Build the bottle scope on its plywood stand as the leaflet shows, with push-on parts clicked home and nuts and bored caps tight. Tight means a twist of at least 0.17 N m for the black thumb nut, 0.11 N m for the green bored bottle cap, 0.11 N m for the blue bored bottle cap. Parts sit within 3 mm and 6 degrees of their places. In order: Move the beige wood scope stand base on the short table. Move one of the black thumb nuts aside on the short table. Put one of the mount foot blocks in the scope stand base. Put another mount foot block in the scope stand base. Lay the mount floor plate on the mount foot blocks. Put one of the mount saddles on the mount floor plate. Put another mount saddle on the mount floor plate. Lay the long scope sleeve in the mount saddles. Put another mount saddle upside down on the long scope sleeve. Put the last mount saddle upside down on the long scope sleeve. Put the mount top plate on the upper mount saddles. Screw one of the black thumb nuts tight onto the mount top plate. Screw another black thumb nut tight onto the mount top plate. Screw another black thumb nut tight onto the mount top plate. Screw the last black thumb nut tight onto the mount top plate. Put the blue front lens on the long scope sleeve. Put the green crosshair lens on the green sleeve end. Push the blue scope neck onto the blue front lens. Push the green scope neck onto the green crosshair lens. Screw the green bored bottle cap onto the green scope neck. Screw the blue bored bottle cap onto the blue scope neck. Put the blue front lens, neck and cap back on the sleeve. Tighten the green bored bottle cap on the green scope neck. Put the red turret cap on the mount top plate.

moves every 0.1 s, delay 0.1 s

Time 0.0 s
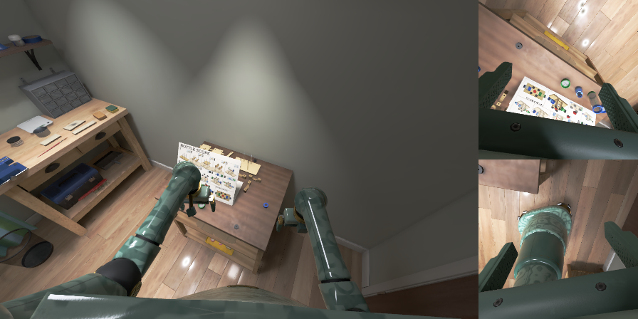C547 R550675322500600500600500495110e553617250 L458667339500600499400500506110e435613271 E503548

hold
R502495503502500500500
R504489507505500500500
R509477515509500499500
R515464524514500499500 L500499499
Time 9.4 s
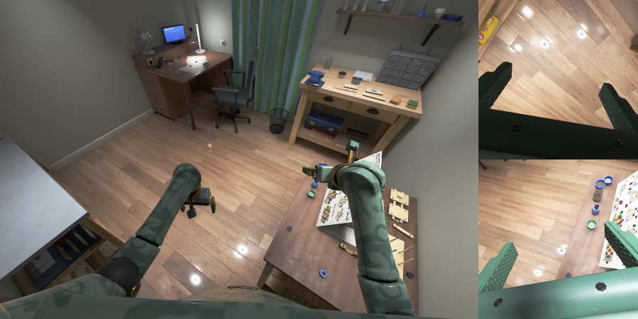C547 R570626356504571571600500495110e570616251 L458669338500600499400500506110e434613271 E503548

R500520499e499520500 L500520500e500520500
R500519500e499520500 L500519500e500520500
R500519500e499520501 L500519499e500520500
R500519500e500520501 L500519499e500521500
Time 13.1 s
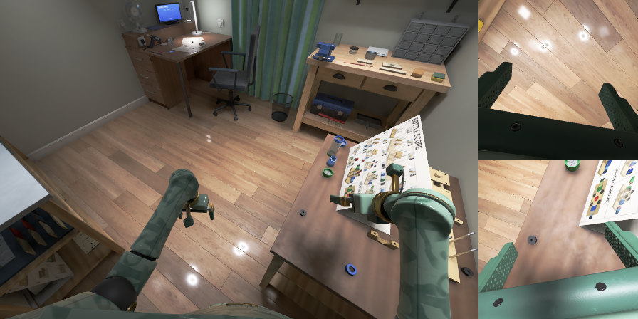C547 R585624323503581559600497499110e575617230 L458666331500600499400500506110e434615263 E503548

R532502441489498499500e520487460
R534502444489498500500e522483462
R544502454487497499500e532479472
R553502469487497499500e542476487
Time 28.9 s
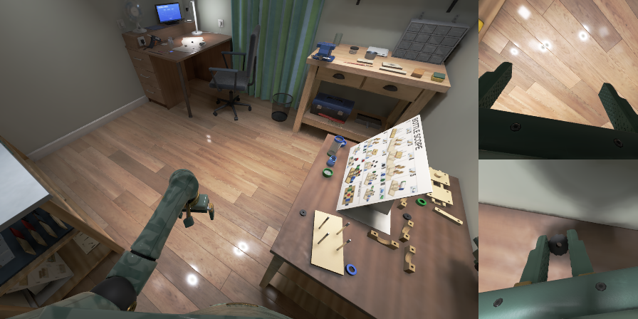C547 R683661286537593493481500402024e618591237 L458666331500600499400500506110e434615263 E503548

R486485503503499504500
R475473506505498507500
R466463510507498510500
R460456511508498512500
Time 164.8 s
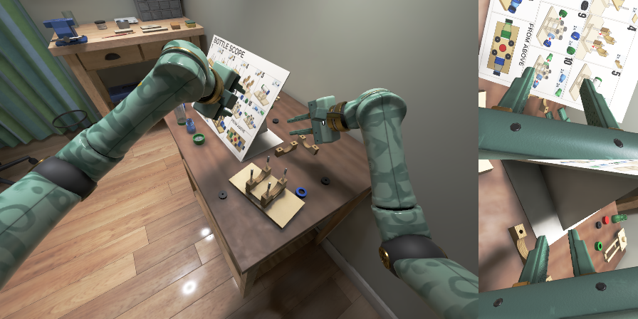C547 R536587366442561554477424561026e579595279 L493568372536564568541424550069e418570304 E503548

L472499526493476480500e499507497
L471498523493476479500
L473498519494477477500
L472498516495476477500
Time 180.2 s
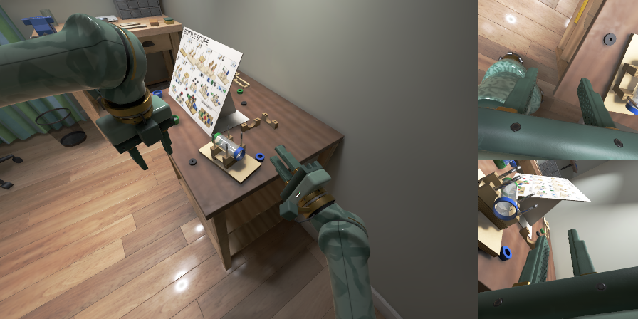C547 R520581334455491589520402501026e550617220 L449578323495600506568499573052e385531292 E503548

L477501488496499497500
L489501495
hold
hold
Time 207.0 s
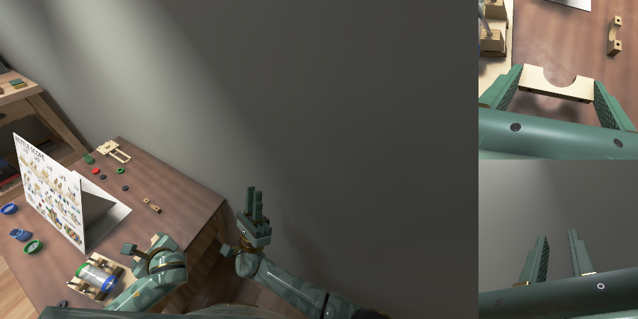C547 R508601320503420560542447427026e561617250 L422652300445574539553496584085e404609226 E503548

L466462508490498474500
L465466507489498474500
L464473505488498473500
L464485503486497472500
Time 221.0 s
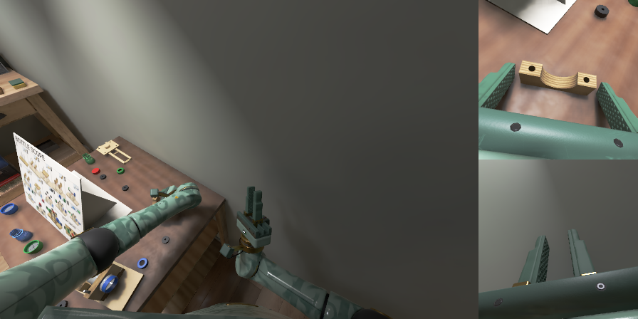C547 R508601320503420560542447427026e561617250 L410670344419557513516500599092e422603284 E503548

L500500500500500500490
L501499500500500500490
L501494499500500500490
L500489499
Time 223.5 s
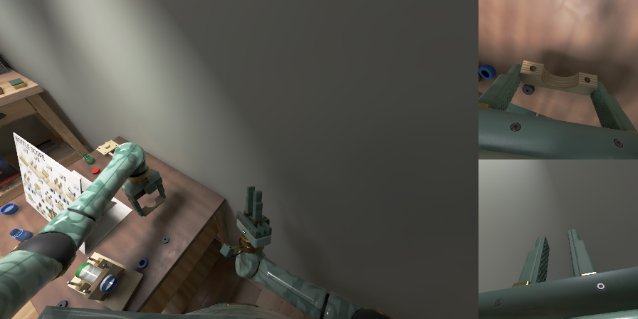C547 R508601320503420560542447427026e561617250 L419657336517595472555515582085e404598280 E503548

L507514495495506472500
L506509496497504480500
L504506497498502488500
L502508498499501494500
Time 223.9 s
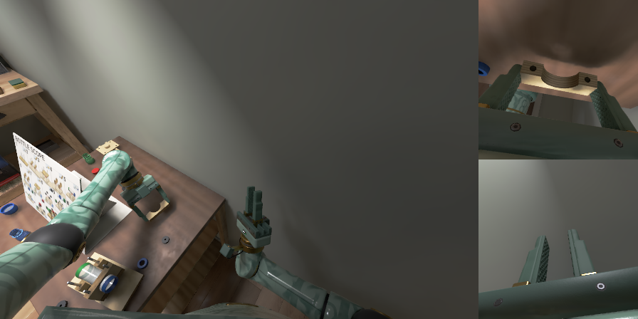C547 R508601320503420560542446427026e561617250 L422662334542584465562502579085e406597284 E503548

L500512500
L499516500
L500516500
L500513500
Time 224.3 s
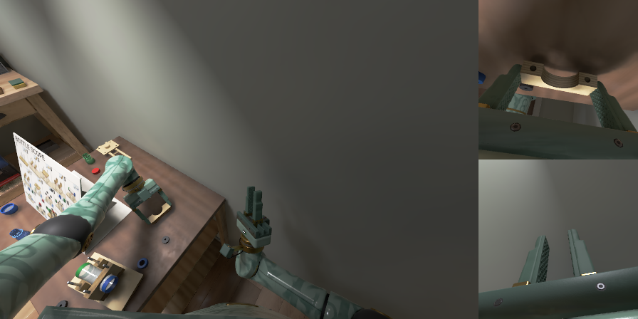C547 R508601320503420560542447427026e561617250 L422668334545582464562500578085e409595288 E503548

L499508500501501501516
L499504500
L500501500500500500500
hold
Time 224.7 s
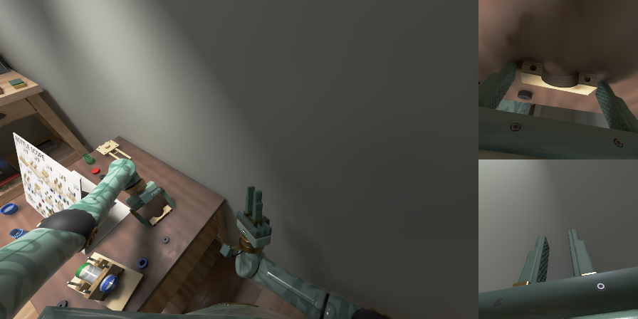C547 R508601320503420560542447427026e561617250 L422671334545582464563500578101e411594291 E503548

L500499500500500501500
L500499500503500504500
L499499500506500508500
L499498500511500513500
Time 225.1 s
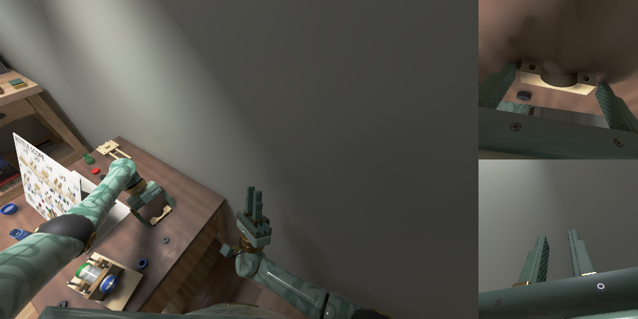C547 R508601320503420560542447427026e561617249 L422671334541585467563500578101e410595288 E503548

L499497500515500518500
L499497500517500522500e489518461
L499498501519499524500
L499499502520499525500
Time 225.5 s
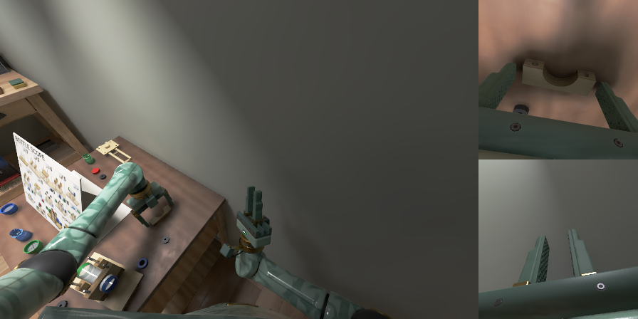C547 R508601320503420560542447427026e561617250 L421670335509599492563501578101e404605269 E503548

L499500502521500525500
L499500502521501525500
L499500501520500525500
L499500501520500525500
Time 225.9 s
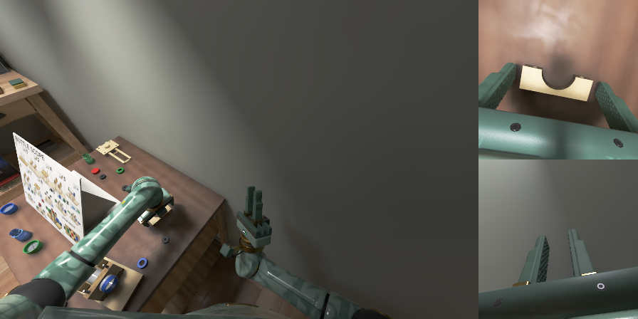C547 R508601320503420560542447427026e561617250 L420670335472593522562500578101e404608259 E503548

L499500501520500525500
L499501501519500524500
L499503501517500522500
L499503501514500517500
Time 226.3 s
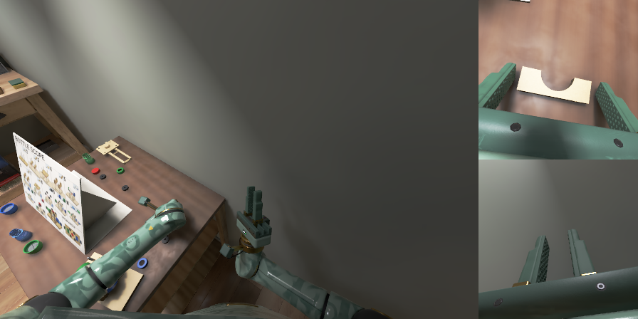C547 R508601320503420560542447427026e561617250 L420670336446572543562500578101e408611256 E503548

L500502500510501512500
L500501500505501507500
L500500500501500502460
L500500500500499500460
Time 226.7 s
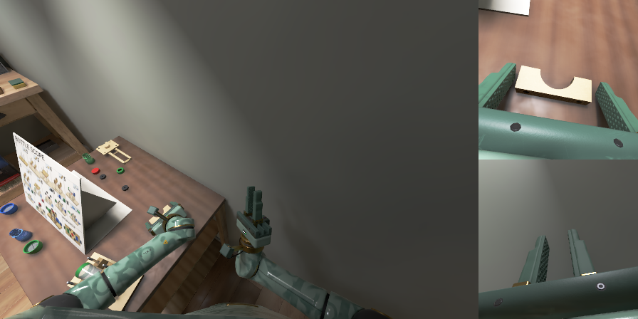C547 R508601320503420560542447427026e561617250 L420671336437557552563500577101e412613255 E503548

L499500499500500500460
L500500499500500500490
L500500500500500500490
L500496500500500500490
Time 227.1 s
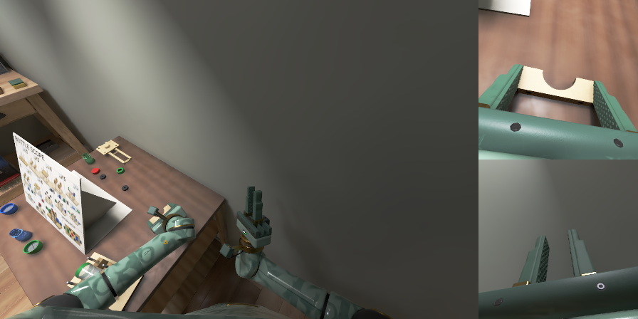C547 R508601320503420560542447427026e561617250 L420671336436557552563500578085e413613255 E503548

L499490500
L499483500
L500477499
L500478499
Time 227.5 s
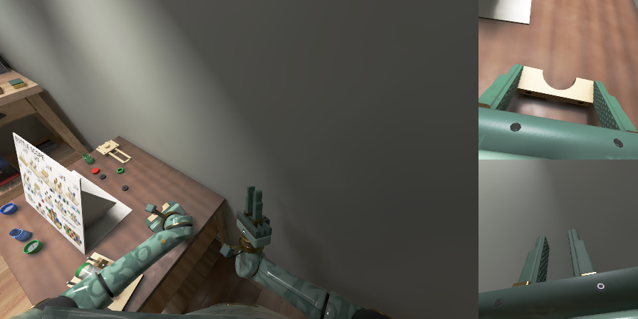C547 R508601320503420560542447427026e561617250 L420665336437557552563499578085e411613254 E503548

L499484500
L499491501
L500497500
hold
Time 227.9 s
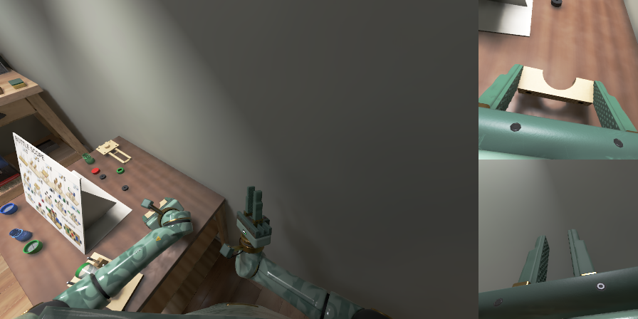C547 R508601320503420560542447427026e561617250 L420659336436557552563500578085e410612253 E503548

hold
L498494496498500497500
L494487492496499492500
L489477485494498485500
L485467478492498479500
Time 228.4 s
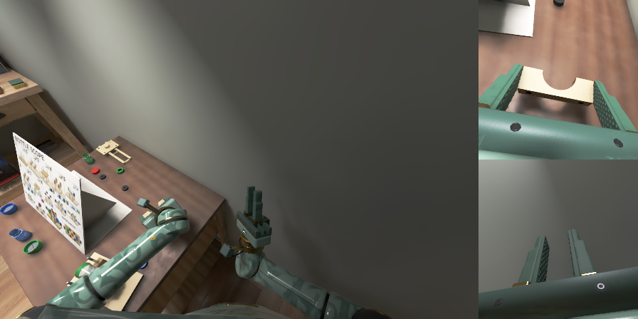C547 R507601320503420560542447427026e561617250 L418656333441565549562497578085e405611248 E503548

L484459474490498475500
L482458471489497473500
L481470469487496473500e487492480
L480483468485496472500e485490484
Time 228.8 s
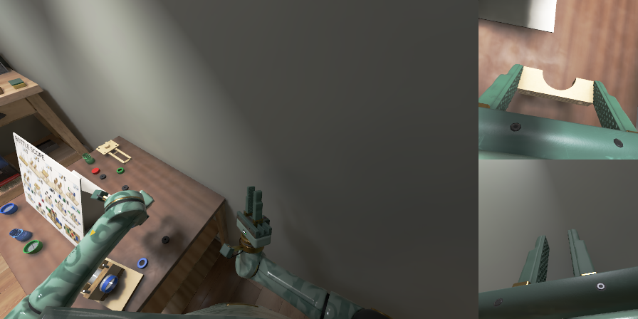C547 R508601320503420560542447427026e561617250 L411639322470588536556486582085e397607238 E503548

L480493466484496472500
L479499465484496472500
L479501465483495472500
L479500464481495473500e471474488
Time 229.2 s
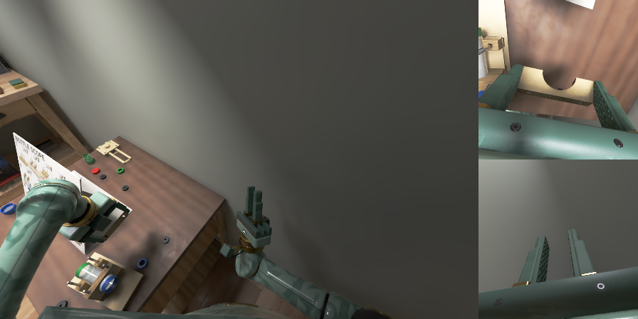C547 R508601320503420560542447427026e561617250 L403636309503599516546484587085e391602232 E503548

L476499461480496474500e471470489
L473498459480496475500e473468490
L475499463482496478500e478472494
L480502472486497484500
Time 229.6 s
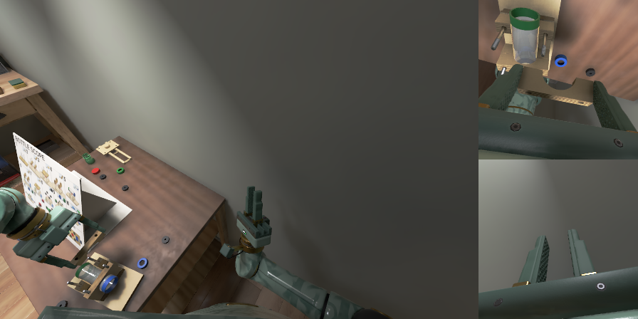C547 R508601320503420560542447427026e561617250 L392636290545589488535495594085e377588226 E503548

L488508484492498491500
L496512494
L500509498499500500500
L500503499
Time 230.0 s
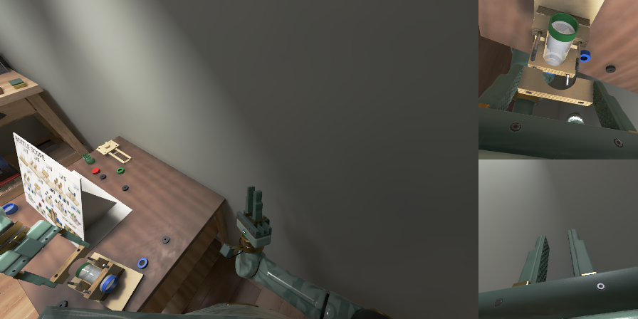C547 R508601320503420560542447427026e561617250 L387640285555581481532501595085e376587226 E503548

hold
hold
L501503497501500501500
L502505494501500502500
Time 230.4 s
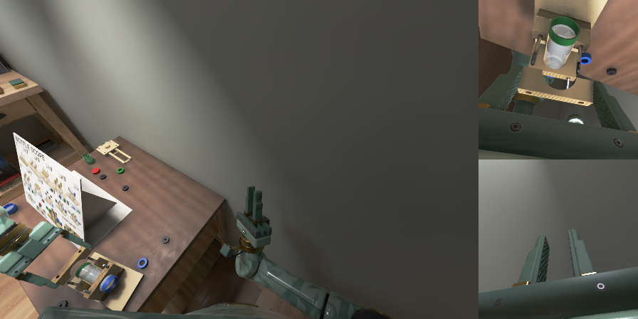C547 R508601320503420560542447427026e561617250 L387641284554582481532501595085e377587225 E503548

L502506495
L501507498
L500507500
L500506501
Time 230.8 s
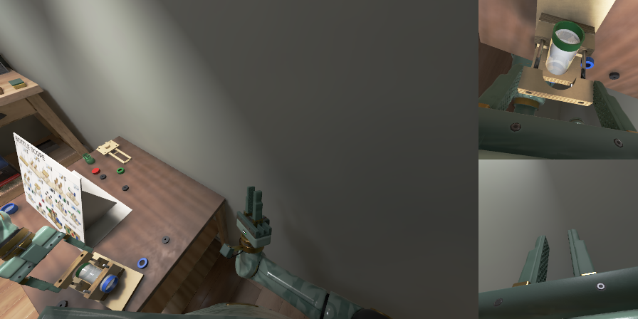C547 R508601320503420560542447427026e561617250 L388644283554582481532501595085e379589224 E503548

hold
L500501500
L500500499
hold
L500501500
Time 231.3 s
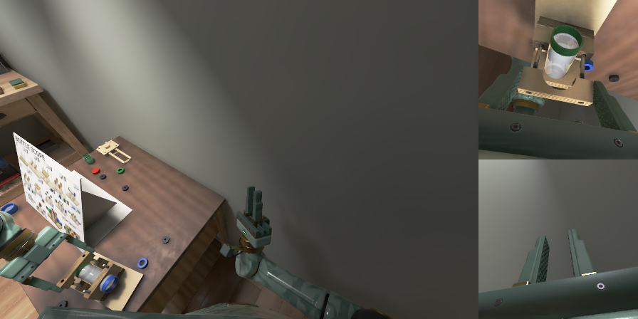C547 R508601320503420560542447427026e561617250 L388645283553582481532501595085e379590225 E503548

L500507500
L500514500
L500519500e512515505
L500521500
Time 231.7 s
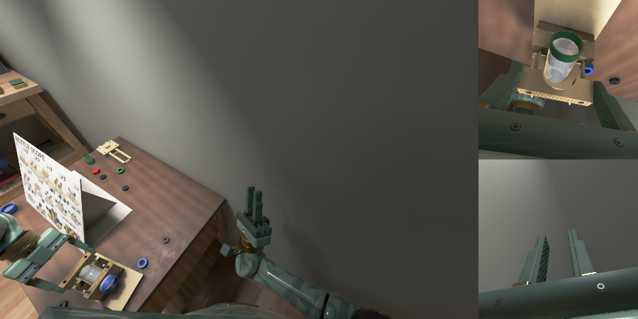C547 R508601320503420560542447427026e561617250 L388649283554582481532501595085e382594226 E503548

L501517500
L500510500500500501514
L500504500500500501512
L500501499
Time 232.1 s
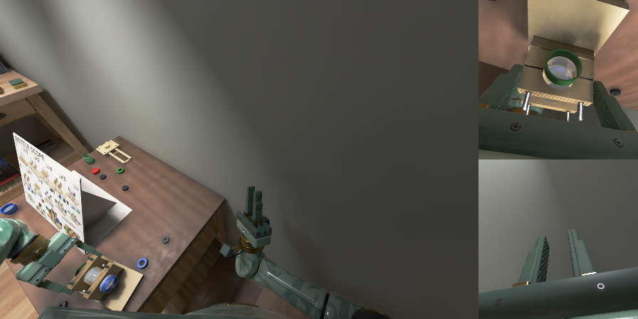C547 R508601320503420560542447427026e561617250 L388655283553582481532501595087e385597228 E503548

hold
hold
hold
Le497497500
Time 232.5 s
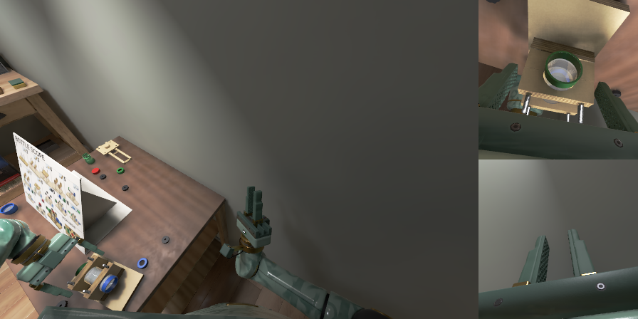C547 R508601320503420560542447427026e561617250 L388655283553583481532501595097e385597227 E503548

Le489489498
Le483482498
L500499501e481479499
Le482479501
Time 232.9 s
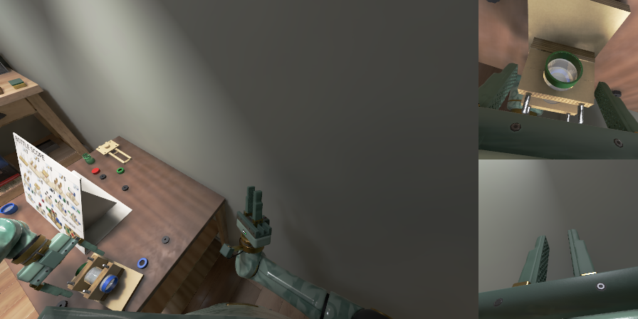C547 R508601320503420560542447427026e561617250 L388655283553583481532501595097e381593227 E503548

hold
hold
hold
L495492501
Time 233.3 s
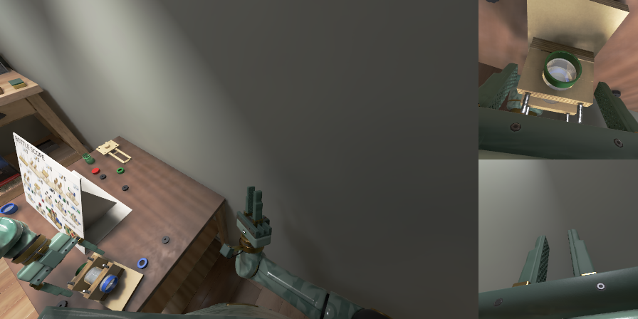C547 R508601320503420560542447427026e561617250 L388655283553583481532501595097e376587227 E503548

L489485503
L478480505
L467478506
L453482507500501500500
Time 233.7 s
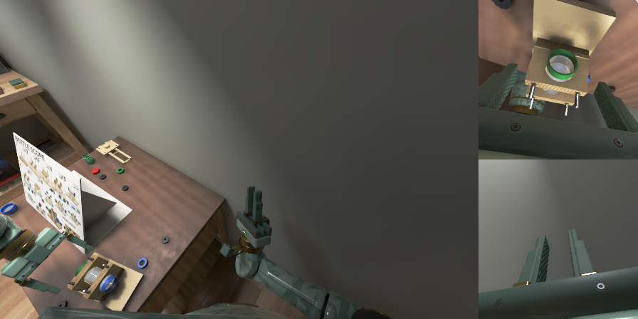C547 R508601320503420560542447427026e561617250 L380649285553583481532501595097e373583229 E503548

L442488505
L439490498
L441489488
L454489469
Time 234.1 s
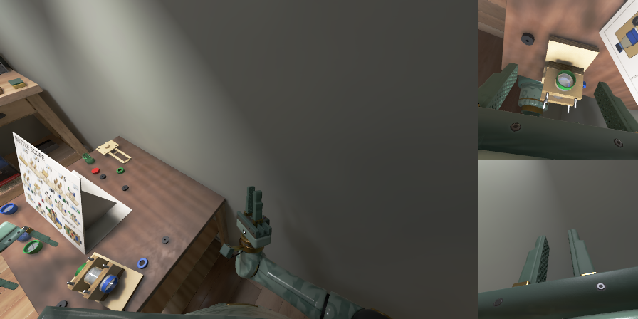C547 R508601320503420560542446427026e561617249 L353642284554582481533501594097e367574242 E503548

L469490451
L480491442
L486492443
L491494457
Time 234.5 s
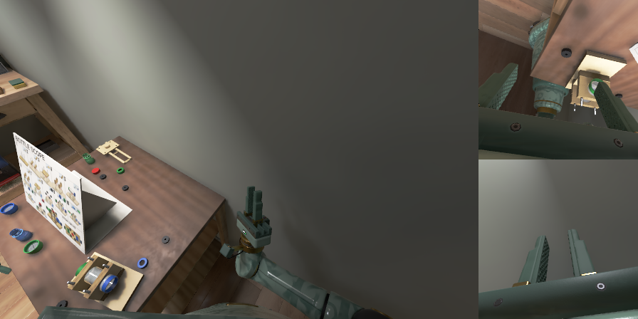C547 R508601320503420560542447427026e561617250 L343638265553583481533500595097e366570233 E503548

L495496473
L498498487
L500500495
L501500499
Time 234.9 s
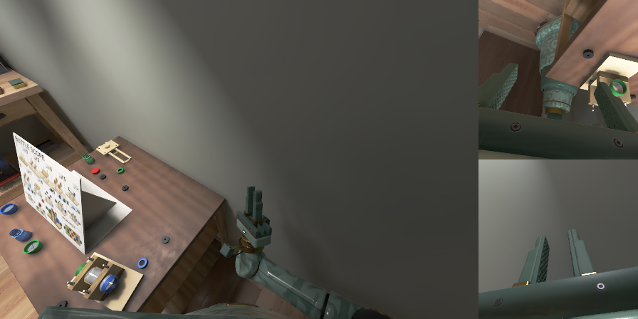C547 R508601320503420560542447427026e561617250 L341637255553583481533501594097e366568224 E503548

hold
hold
B498501498
B493502496
B489503493
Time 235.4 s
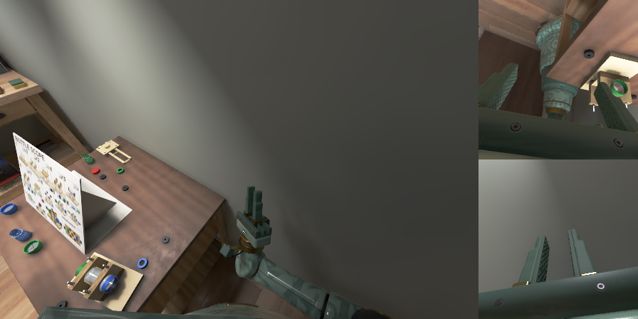C547 R507601320503420560542447427026e561617249 L341637254553583481533501594097e366568224 E503548

B484505490
B479507488
B475508485
B472509482
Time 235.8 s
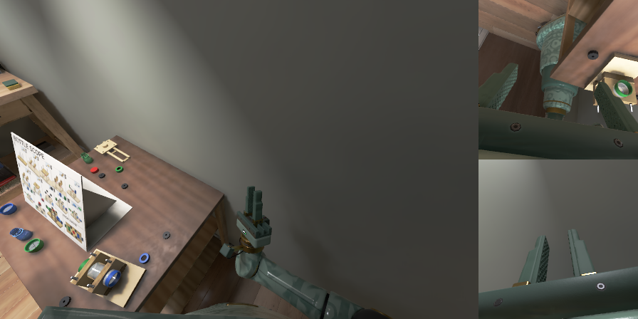C547 R507601320503420560542447427026e561617248 L341637254553583481533501594097e366568223 E503548

B467511480
B463512478
B460513476
B458514474
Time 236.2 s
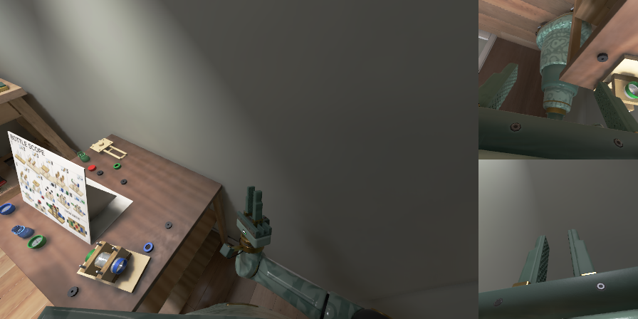C547 R508601320503420560542447427026e560617247 L341637254553583481533501594097e366568223 E503548

B455515472
B452516471
B451516470
B450517469
